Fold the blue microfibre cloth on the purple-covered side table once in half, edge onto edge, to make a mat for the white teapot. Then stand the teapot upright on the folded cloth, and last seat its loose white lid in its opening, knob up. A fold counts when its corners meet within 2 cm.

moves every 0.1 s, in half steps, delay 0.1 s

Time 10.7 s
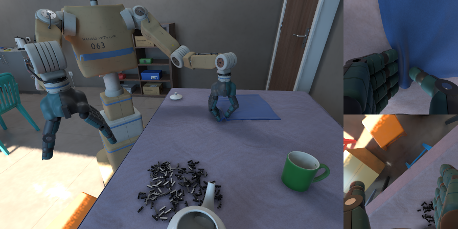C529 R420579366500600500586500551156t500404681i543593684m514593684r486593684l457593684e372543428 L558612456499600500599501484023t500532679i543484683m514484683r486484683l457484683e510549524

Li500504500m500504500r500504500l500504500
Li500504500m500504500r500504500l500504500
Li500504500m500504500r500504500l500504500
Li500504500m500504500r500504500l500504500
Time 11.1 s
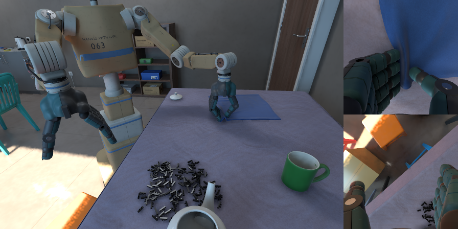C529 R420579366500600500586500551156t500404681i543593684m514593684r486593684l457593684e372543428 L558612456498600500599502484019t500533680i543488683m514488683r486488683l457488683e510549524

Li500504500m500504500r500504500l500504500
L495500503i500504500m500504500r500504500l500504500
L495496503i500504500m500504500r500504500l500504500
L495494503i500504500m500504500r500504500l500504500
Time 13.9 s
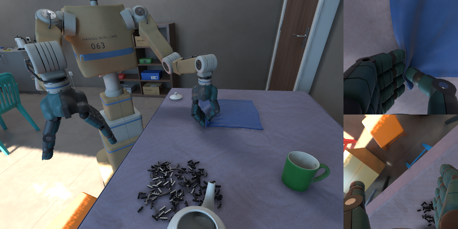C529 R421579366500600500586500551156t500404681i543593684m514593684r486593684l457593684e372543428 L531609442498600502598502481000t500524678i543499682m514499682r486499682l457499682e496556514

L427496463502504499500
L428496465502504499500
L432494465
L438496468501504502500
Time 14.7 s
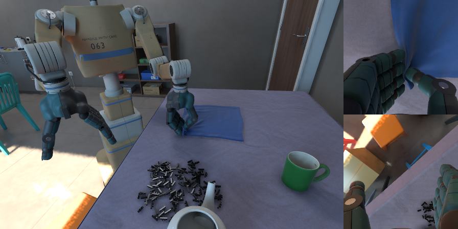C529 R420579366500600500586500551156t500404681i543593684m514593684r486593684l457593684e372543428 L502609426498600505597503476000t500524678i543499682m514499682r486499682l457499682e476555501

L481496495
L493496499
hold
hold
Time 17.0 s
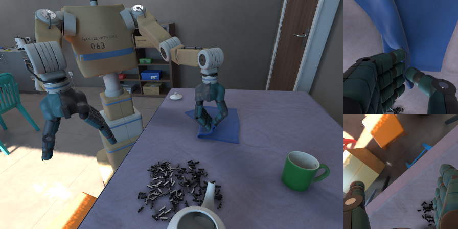C529 R420579366500600500586500551156t500404681i543593684m514593684r486593684l457593684e372543428 L537601417502600496597497476000t500524678i543499682m514499682r486499682l457499682e497532494

L528530500488500491500
L519524501488500491500
L506512503
L498502505
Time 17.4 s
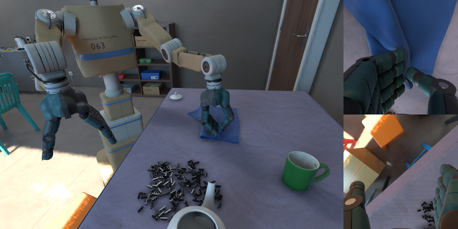C529 R420579366500600500586500551156t500404681i543593684m514593684r486593684l457593684e372543428 L543607416507599489597491477000t500524678i543499682m514499682r486499682l457499682e498535496

hold
hold
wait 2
L494494506
L492494507
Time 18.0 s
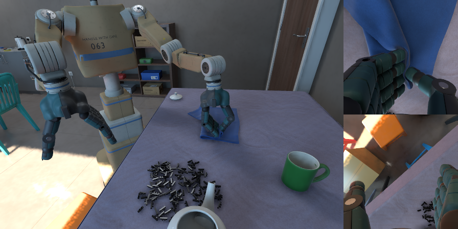C529 R420579366500600500586500551156t500404681i543593684m514593684r486593684l457593684e372543428 L543607416507599489597490476000t500524678i543499682m514499682r486499682l457499682e497536497

hold
hold
hold
Lt500486495i500503498m500503498r500503498l500503498
Lt500493498i500492500m500492500r500492500l500492500
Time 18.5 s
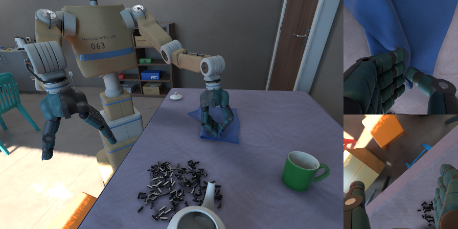C529 R420579366500600500586500551156t500404681i543593684m514593684r486593684l457593684e372543428 L542607416507599489597490476000t500524678i543499682m514499682r486499682l457499682e497537497

Lt500501501i500488500m500488500r500488500l500488500
Lt500505502i500481501m500481501r500481501l500481501
Lt500507503i500481502m500478502r500478502l500481502
Lm500486501r500486501
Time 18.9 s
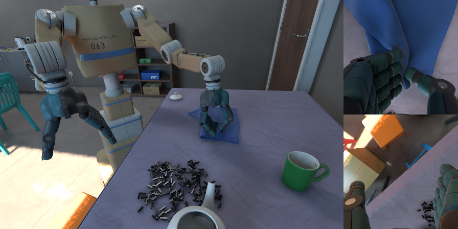C529 R420579366500600500586500551156t500404681i543593684m514593684r486593684l457593684e372543428 L542607416507599489597490476014t500524679i543485682m514485682r486485682l457485682e497537497

Lt500503501
hold
hold
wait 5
L495470507t500501500i500499500m500499500r500499500l500499500
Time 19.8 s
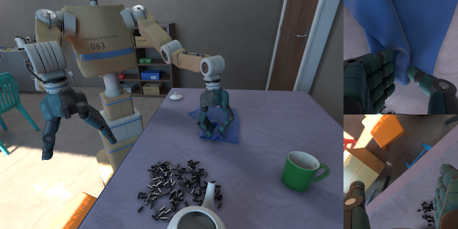C529 R420579366500600500586500551156t500404681i543593684m514593684r486593684l457593684e372543428 L542607416507599489597490476028t500528681i543474684m514474684r486474684l457474684e497537497

L493446513498496501500
L487448530496486500500
L478466551496478500500
L471478567494470501500
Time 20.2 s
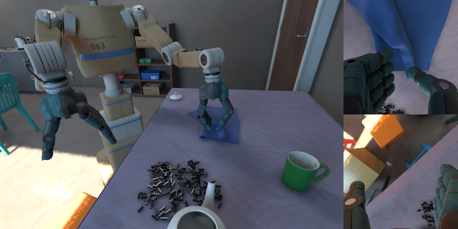C529 R420579366500600500586500551156t500404681i543593684m514593684r486593684l457593684e372543428 L541599418508599487598490481030t500529681i543474684m514474684r486474684l457474684e498541502

L465486581490462503500
L461498593490456503500
L458502597490456503500
L460500591489458504500
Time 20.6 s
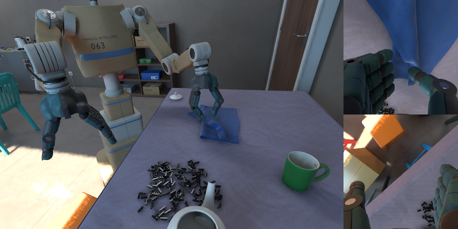C529 R420579366500600500586500551156t500404681i543593684m514593684r486593684l457593684e372543428 L533596437513598482599490513030t500529681i543473684m514473684r486473684l457473684e494563523

L462500588490460506500
L465500581491462505500
L469500572491466505500
L472500564491470505500
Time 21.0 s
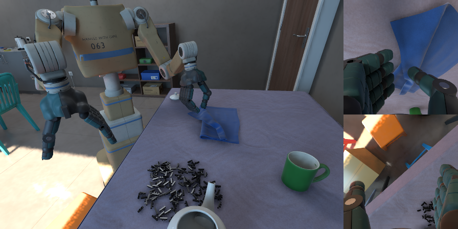C529 R420579366500600500586500551156t500404681i543593684m514593684r486593684l457593684e372542428 L526596454516596477591494541030t500529681i543473684m514473684r486473684l457473684e488573540

L475500558494472506500
L478500547496478505500
L488500527
L496498509500496500500
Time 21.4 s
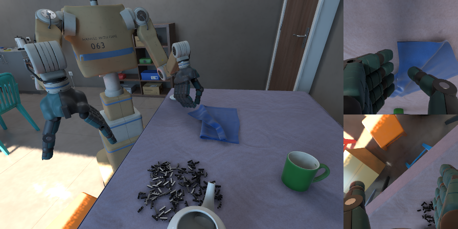C529 R420579366500600500586500551156t500404681i543593684m514593684r486593684l457593684e372542428 L521597465518595475583499556030t500529681i543473684m514473684r486473684l457473684e485576548

hold
hold
hold
hold
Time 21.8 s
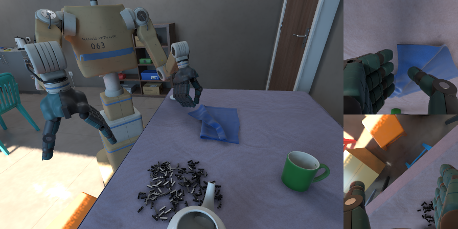C529 R421579366500600500586500551156t500404681i543593684m514593684r486593684l457593684e372542428 L521597465519595475582499558030t500529681i543473684m514473684r486473684l457473684e484577549

L500498500
hold
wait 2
L506522503508500509500
L513544507517500518500
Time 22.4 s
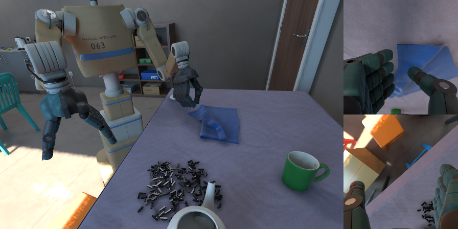C529 R420579366500600500586500551156t500404681i543593684m514593684r486593684l457593684e372542428 L521597465519595475582499558030t500529681i543473684m514473684r486473684l457473684e485576549

L516552507520500519500
L512544505519500517500
L505536504517500514500
L501524502513500511500
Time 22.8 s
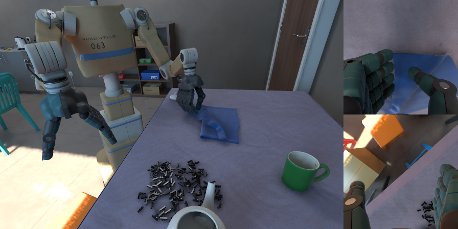C529 R421579366500600500586500551156t500404681i543593684m514593684r486593684l457593684e372542428 L524608466506599489582502558030t500529681i543473684m514473684r486473684l457473684e490573545

L500518500512498509500
L500512500508498507500
L498512501505500504500
L497510502
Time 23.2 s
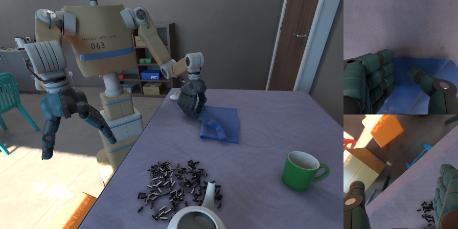C529 R420579366500600499586500551156t500404681i543593684m514593684r486593684l457593684e372542428 L525611466499600498581502559029t500528680i543473684m514473684r486473684l457473684e492571540

Lt500502501
hold
Lt500499501i500503500m500503500r500503500l500503500
L497506502t500496501i500505500m500505500r500505500l500505500
L497502502i500505500m500505500r500505500l500505500
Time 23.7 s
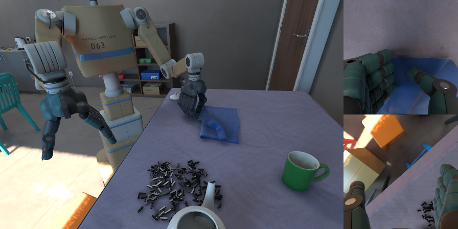C529 R420579366500600500586500551156t500404681i543593684m514593684r486593684l457593684e372542428 L525612466499600499581501558029t500528680i543474684m514474684r486474684l457474684e492570539

L497502502t500501500i500505500m500505500r500505500l500505500
Li500505500m500505500r500505500l500505500
Li500505500m500505500r500505500l500505500
L497502502i500505500m500505500r500505500l500505500
Li500505500m500505500r500505500l500505500
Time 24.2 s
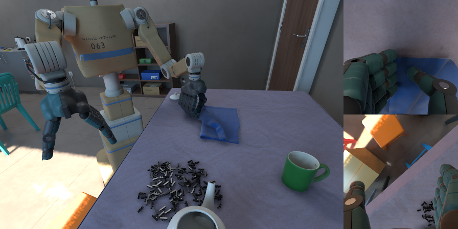C529 R420579366500600500586500551156t500404681i543593684m514593684r486593684l457593684e372542428 L525612466499600499581502558021t500528680i543481684m514481684r486481684l457481684e492570539

Li500505500m500505500r500505500l500505500
Li500505500m500505500r500505500l500505500
Li500505500m500505500r500505500l500505500
Li500506500m500505500r500505500l500506500
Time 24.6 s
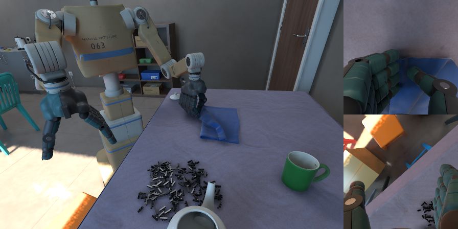C529 R420579366500600500586500551156t500404681i543593684m514593684r486593684l457593684e372542428 L525612466498600499581502558016t500528680i543487684m514487684r486487684l457487684e492570539

Li500506500m500506500r500506500l500506500
Li500506500m500506500r500506500l500506500
Li500501500m500501500r500501500l500501500
Lt500493498i500503498m500503498r500503498l500503498
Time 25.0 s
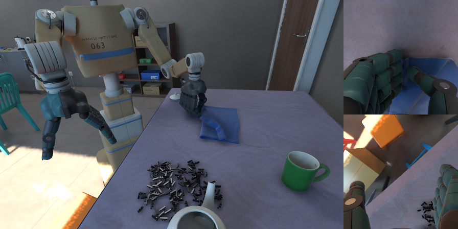C529 R420579366500600500586500551156t500404681i543593684m514593684r486593684l457593684e372542428 L525612466498600499581502558009t500528680i543493684m514493684r486493684l457493684e492570539

Lt500485495i500505497m500505497r500505497l500505497
Lt500479493i500508496m500508496r500508496l500508496
L497500502t500483494
hold
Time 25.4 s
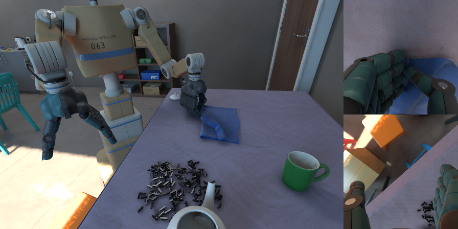C529 R421579366500600500586500551156t500404681i543593684m514593684r486593684l457593684e372542428 L524612466498600499581502558000t500521678i543497682m514497682r486497682l457497682e492570539

Lt500487495
hold
L499496503497502499500
L505488504494506494500
L513478507491512489500
L520468507488520484500
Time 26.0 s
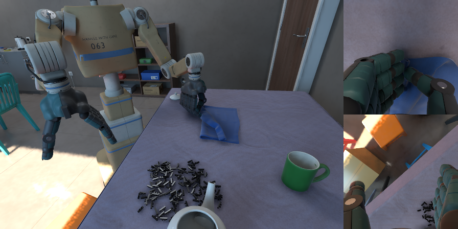C529 R420579366500600500586500551156t500404681i543593684m514593684r486593684l457593684e372542428 L525611467500600497582502557000t500520678i543497682m514497682r486497682l457497682e492571541

L533462509490528483500
L545462511495532487500
L556466510502534495500
L563472510509534500500
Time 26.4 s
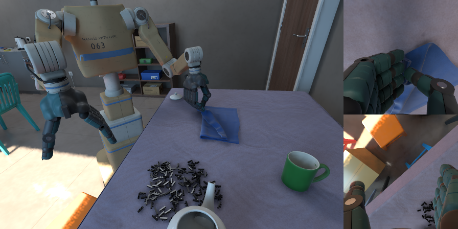C529 R420579366500600500586500551156t500404681i543593684m514593684r486593684l457593684e372542428 L532604468509599489592496540000t500520677i543497682m514497682r486497682l457497682e496570546

L568480510512534505500
L568488510513532507500
L564496512511532508500
L560502512507532505500
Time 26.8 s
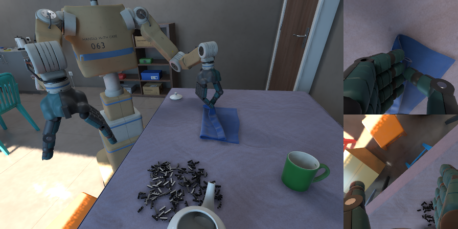C529 R421579366500600500586500551156t500404681i543593684m514593684r486593684l457593684e372542428 L547601470504600496599497515000t500520677i543497682m514497682r486497682l457497682e509560544

L552508510505530502500
L542514509503526501500
L533516506501524497500
L526516506501522497500m500506498
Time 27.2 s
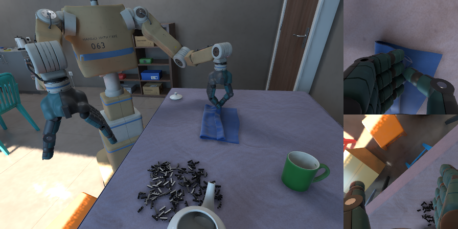C529 R421579366500600499586500551156t500404681i543593684m514593684r486593684l457593684e372543428 L559604472499600500600501492000t500520677i543497682m514497682r486497682l457497682e514553541

L519514505499518498500
L514510504499514498500r500506498
L509506504499510498500i500506498l500506498
hold
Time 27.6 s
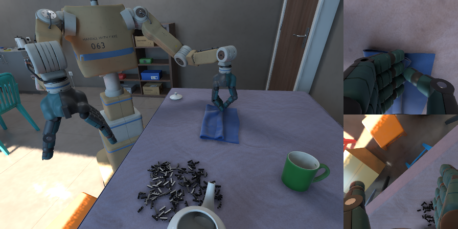C529 R421579366500600500586500551156t500404681i543593684m514593684r486593684l457593684e372543428 L564607473499600500598501478000t500520677i543497682m514497682r486497682l457497682e515552540

Lt500487495
L497496502499500498500
hold
Lt500486495
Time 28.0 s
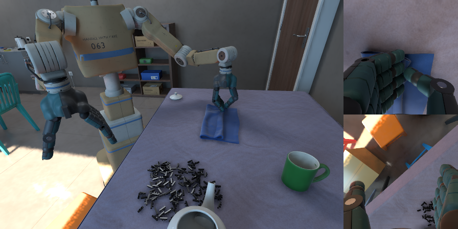C529 R421579366500600500586500551156t500404681i543593684m514593684r486593684l457593684e372543428 L565608473500600500597500476000t500520678i543498682m514497682r486497682l457498682e515552540

hold
hold
L496494500
hold
hold
Li500506497m500506497r500506497
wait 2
L498496501
L504496500
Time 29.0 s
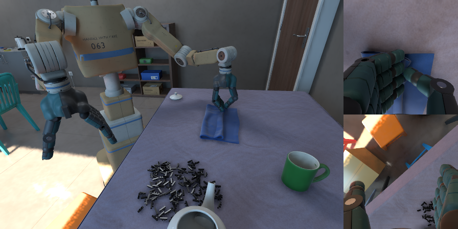C529 R421579366500600500586500551156t500404681i543593684m514593684r486593684l457593684e372543428 L564608473500600500597500476000t500520678i543497682m514497682r486497682l457497682e515552540

L511494499
L513494499
L510496501
L504496503
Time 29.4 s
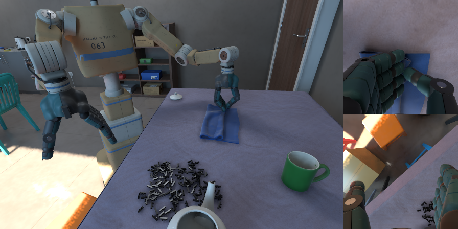C529 R421579366500600500586500551156t500404681i543593684m514593684r486593684l457593684e372543428 L567608473499600500597501476000t500520678i543497682m514497682r486497682l457497682e516550539

hold
L498494501
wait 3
Lt500488496i500504498m500504498r500504498l500504498
Lt500496499i500493500m500493500r500493500l500493500
Lt500505502i500483501m500483501r500483501l500483501
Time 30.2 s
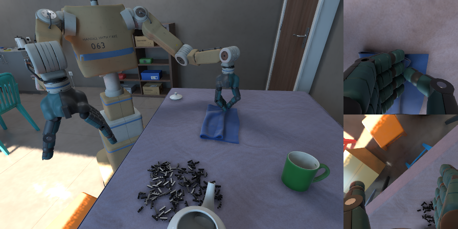C529 R421579366500600500586500551156t500404681i543593684m514593684r486593684l457593684e372543428 L568608473500600500597500476000t500520678i543497682m514497682r486497682l457497682e517550539

Lt500509502i500486500m500486500r500486500l500486500
Lt500511503i500486501m500484501r500484501l500486501
Lt500507502i500489501m500489501r500489501l500489501
hold
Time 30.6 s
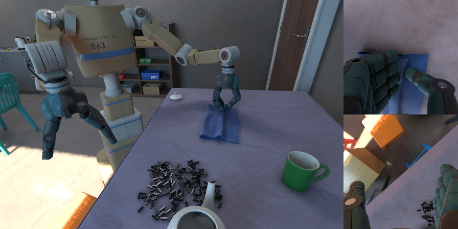C529 R421579366500600500586500551156t500404681i543593684m514593684r486593684l457593684e372543428 L568608473500600500597500476017t500525679i543482683m514482683r486482683l457482683e517550539

Li500496500m500496500r500496500l500496500
hold
hold
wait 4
L517496497
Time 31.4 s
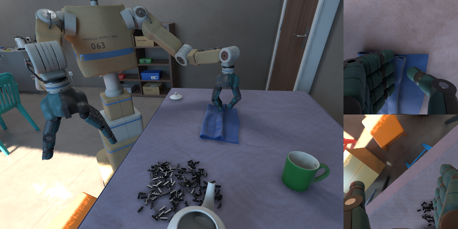C529 R421579366500600500586500551156t500404681i543593684m514593684r486593684l457593684e372543428 L568608473500600500597500476027t500528680i543475683m514475683r486475683l457475683e517550539

L536496491499500498500
L549494489
L550492488
L551486489498500497500
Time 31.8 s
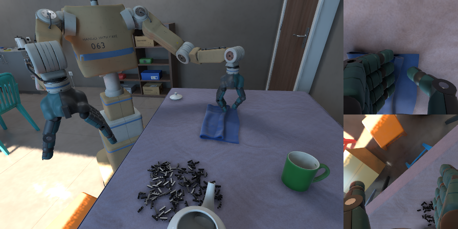C529 R421579366500600499586500551156t500404681i543593684m514593684r486593684l457593684e372543428 L576608470500600500597500476028t500528680i543475683m514475683r486475683l457475683e520542531

L547478490
L536462494
L523448496
L513444499
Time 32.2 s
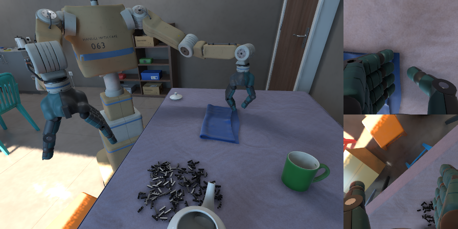C529 R421579366500600499586500551156t500404681i543593684m514593684r486593684l457593684e372543428 L585605468500600499597500475028t500528680i543475683m514475683r486475683l457475683e522533525

L505448502
L497468504
L495486503
hold
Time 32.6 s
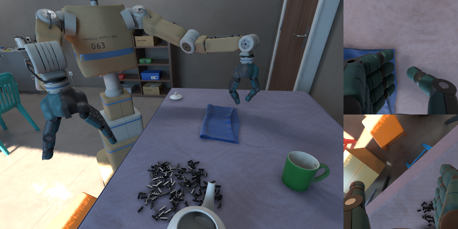C529 R421579366500600500586500551156t500404681i543593684m514593684r486593684l457593684e372543428 L588595468501600499597499475028t500528680i543475683m514475683r486475683l457475683e524529524

hold
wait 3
L491494505
hold
hold
